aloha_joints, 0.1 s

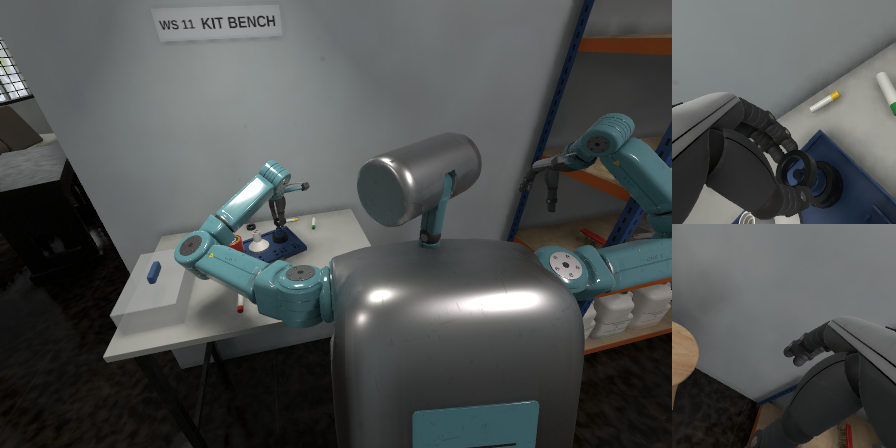R joints 134 89 -62 125 -81 103 -143, 415 -386 223, 0 0 -100, 100 0 0, 96, tips 15 -12 123, 21 106 124, 4 106 125. L joints 99 60 -58 108 58 -97 60, 608 345 95, -2 -1 -100, -92 -38 2, 35, tips 15 -20 124, 25 -70 125, 7 -70 125. Torso joints 106. Base. Camera -272 187 616, 85 -3 -53, -6 -100 -4
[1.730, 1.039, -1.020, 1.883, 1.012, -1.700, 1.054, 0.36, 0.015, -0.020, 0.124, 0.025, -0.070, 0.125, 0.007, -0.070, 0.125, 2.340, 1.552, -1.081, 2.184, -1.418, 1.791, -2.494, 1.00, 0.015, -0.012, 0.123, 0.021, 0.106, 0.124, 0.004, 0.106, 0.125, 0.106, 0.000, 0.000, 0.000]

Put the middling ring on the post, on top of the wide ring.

[1.700, 1.049, -1.030, 1.875, 0.974, -1.678, 1.085, 0.21, 0.015, -0.028, 0.123, 0.023, -0.067, 0.125, 0.007, -0.068, 0.124, 2.340, 1.552, -1.081, 2.184, -1.417, 1.792, -2.494, 1.00, 0.015, -0.012, 0.123, 0.021, 0.106, 0.124, 0.004, 0.106, 0.125, 0.106, 0.000, 0.000, 0.000]
